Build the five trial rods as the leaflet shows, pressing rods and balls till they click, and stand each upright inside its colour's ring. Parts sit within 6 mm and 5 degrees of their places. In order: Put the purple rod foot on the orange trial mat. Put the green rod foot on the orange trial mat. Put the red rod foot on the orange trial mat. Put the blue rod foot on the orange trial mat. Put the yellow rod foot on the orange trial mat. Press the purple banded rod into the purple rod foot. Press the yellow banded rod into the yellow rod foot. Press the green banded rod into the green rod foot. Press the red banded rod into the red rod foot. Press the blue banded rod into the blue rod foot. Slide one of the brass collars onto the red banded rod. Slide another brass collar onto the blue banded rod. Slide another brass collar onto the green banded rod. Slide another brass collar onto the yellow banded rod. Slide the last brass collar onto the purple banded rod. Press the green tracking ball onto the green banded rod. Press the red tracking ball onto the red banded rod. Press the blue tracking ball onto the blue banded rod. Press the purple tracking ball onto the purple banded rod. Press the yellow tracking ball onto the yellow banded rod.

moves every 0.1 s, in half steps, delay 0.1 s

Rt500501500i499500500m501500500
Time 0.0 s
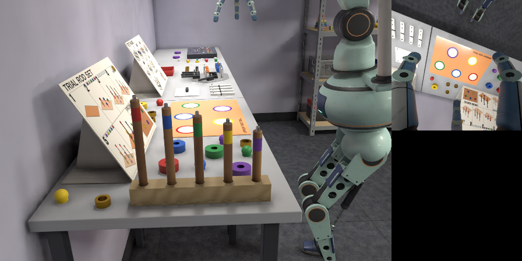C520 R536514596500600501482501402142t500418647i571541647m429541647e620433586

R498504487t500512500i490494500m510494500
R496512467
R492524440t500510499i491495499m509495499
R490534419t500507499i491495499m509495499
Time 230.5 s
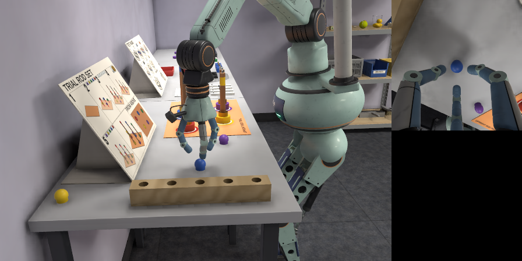C520 R496592463500600500483500599048t500468647i527516647m473516647e540481520

R496528494t500504500i497498500m503498500
R498532495t500507498i491495497m509495497
R499530497t500503500i497498500m503498500
R500524500t500508497i490494496m510494496
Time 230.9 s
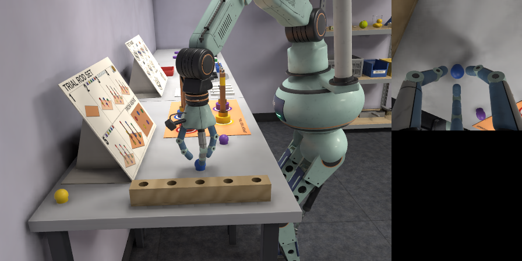C520 R495597463500600500483500599037t500473646i522513645m478513645e539485519

R500520500t500498501i501501501m498501501
R500512500t500498501i503502501
hold
hold
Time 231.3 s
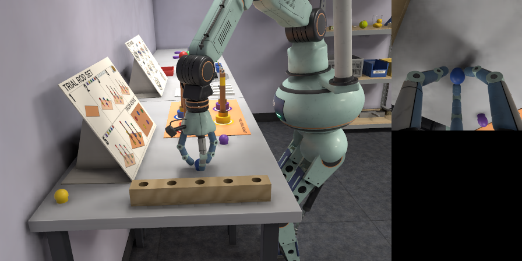C520 R495601463500600500483500599037t500473646i522513646m477513646e539487518

Rt500505501i496497501m504498501
Rt500511500i491494500m510495500
Rt500512500i490494500m510494500
Rt500502498i497498498m503498498
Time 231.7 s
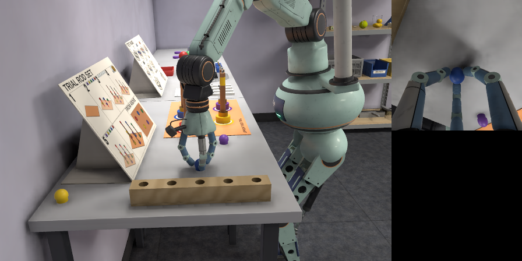C520 R495601463500600500483500599030t500478647i520511647m480512647e539487518

Rt500510494i485491491m515491491
Rt500521488i473485481m527485481
Rt500526485i468483477m531483477
Rt500524486i469483478
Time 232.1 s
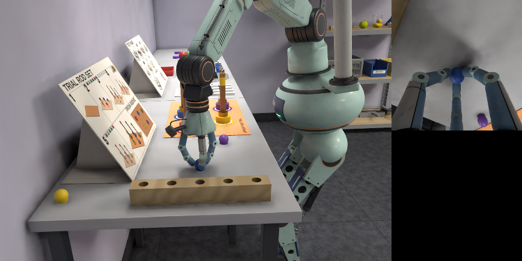C520 R495601463500600500483500599024t500481646i518510646m483510646e539487518

hold
hold
R499482502
R499464508
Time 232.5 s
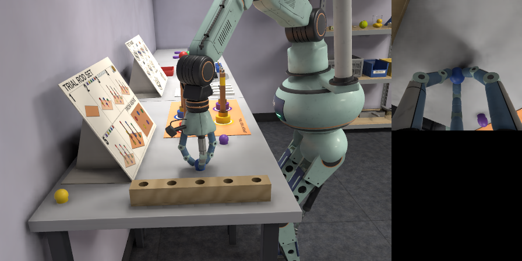C520 R495600463500600500483500599023t500482645i517510646m483510645e539487518

R498448527
R498438546
R495428558
R494420568
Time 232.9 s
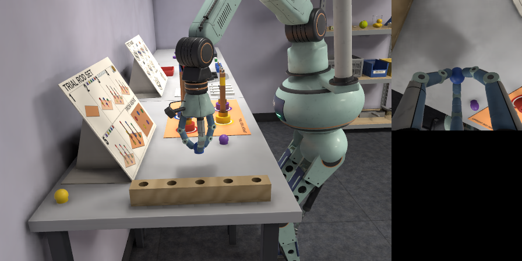C520 R495590468500600500483500599023t500482645i517510646m483510645e540478523

R496420569
R496418569
R494418568
R493416570
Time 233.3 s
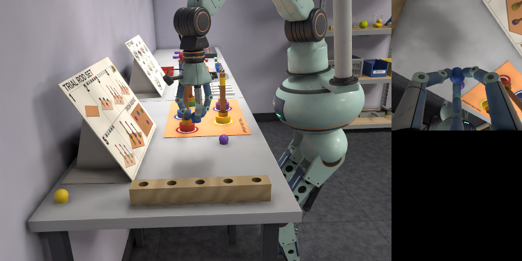C520 R494571485500600500483500599023t500482645i517510646m483510645e544462536

R494420568
R494420568
R494420568
R492420572
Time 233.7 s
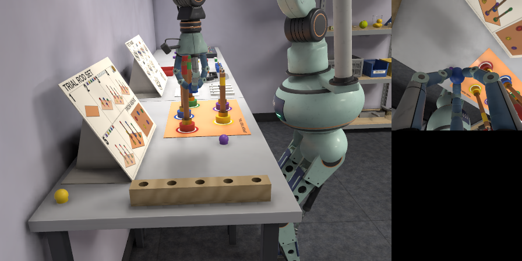C520 R492553500500600500483500599023t500482645i517510646m483510645e550451548

R491422576
R491428576
R490432579
R490438584t500522487i469483477
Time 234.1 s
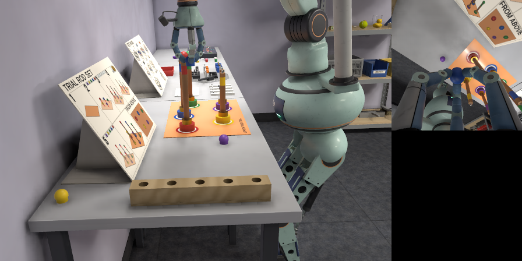C520 R491537516500600500483500599023t500482645i517510646m483510645e557442560

R488446589
R487456593
R484468601500500500500
R483482603
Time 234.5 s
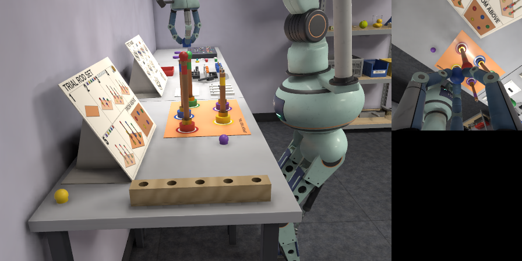C520 R488526536500600500483500599023t500482645i517510646m483510645e563438569

R483496604
R483506604
R481518602
R483526598
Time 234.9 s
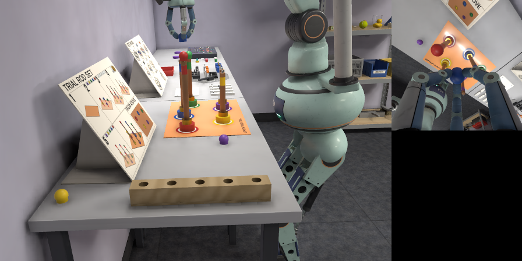C520 R485525559500600499483501599023t500482645i517510646m483510645e566436576

R484532588
R488534572
R493534542
R498530516
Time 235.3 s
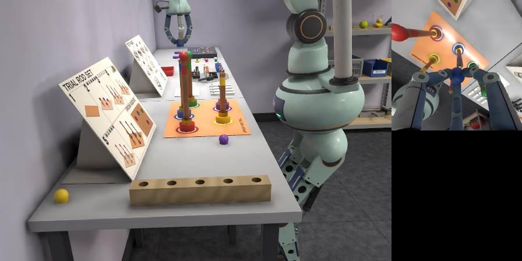C520 R482532576500600499483501599023t500482645i517510646m483510645e563437579

R499518504
R500506500
hold
hold
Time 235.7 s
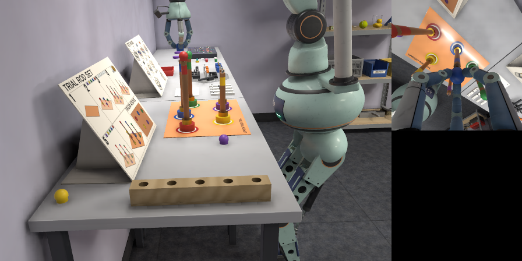C520 R482535577500600500483500599023t500482645i517510646m483510645e561438580

hold
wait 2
R502514501
R501528503
R501528503
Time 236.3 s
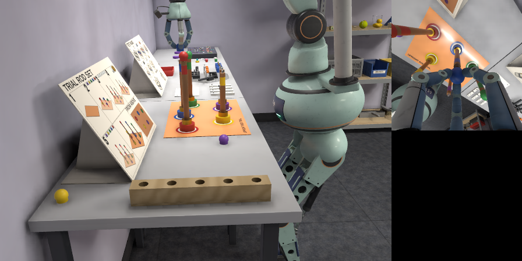C520 R482536577500600500483500599023t500482645i517510646m483510645e561438580

R502520501
R502518501
R500516500
R500514500
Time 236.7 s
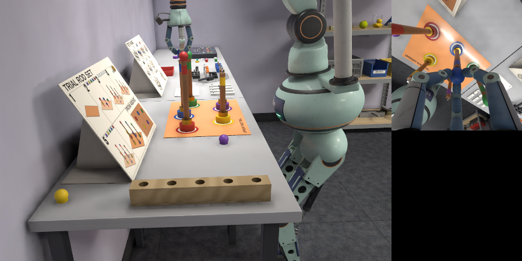C520 R482542578500600500483500599023t500482645i517510646m483510645e559439580

R500514500
R500514500t500521488i468484476
R500518500
R500518500
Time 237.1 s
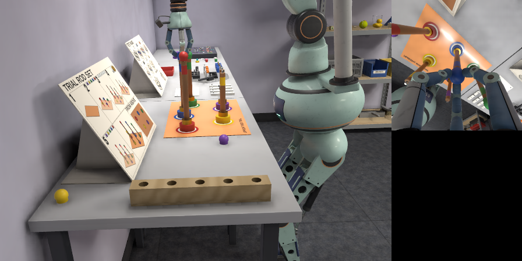C520 R482544578500600500483500599023t500481645i517510645m483510645e558439580

Rt500523487i470483479
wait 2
R500510500
R500504500t500518491i476487486m523487486
R498502499t500506497i491495496m508495496
Rt500499500i501500500m499500500
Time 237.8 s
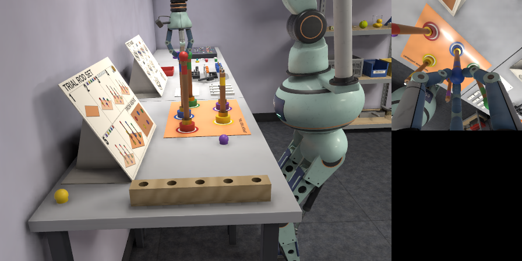C520 R482544578500600500483500599023t500481645i517510645m483510645e558439580

Rt500497500i502501500m498501500
Rt500496500i504502500m497502500
Rt500492501i506504501m494504501
Rt500492501i507505501m493505501
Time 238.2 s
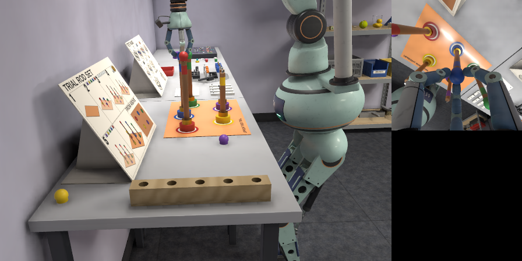C520 R482544578500600500483500599028t500478645i519511645m481511645e558439580

Rt500495501i504503501
Rm498501501
hold
hold
R500478500t500499500i501500500m499500500
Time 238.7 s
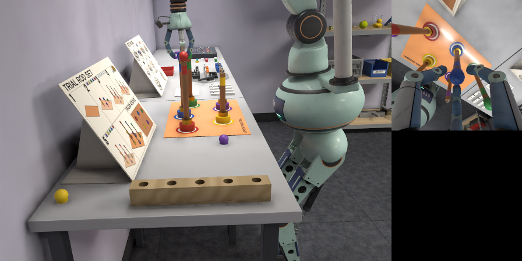C520 R482544578500600500483500599044t500470646i526515647m474515647e558439580

R503458497t500498500i502501500m498501500
R513450488
R525456473m499501500
R542456451
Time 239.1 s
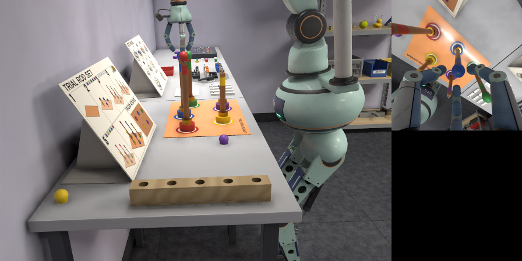C520 R483537577500600500483500599047t500468646i527516647m472516647e562438580

R559460434
R568472421
R568490414
R560510413
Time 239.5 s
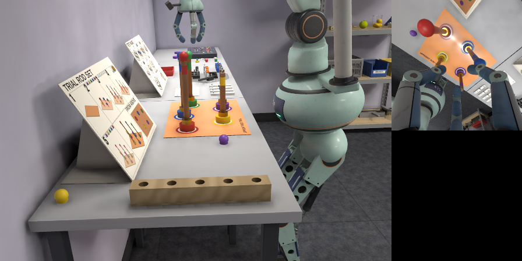C520 R492529566499600500483500599048t500468646i528516647m472516647e574433578

R556526412
R552542413
R544554416
R537566418
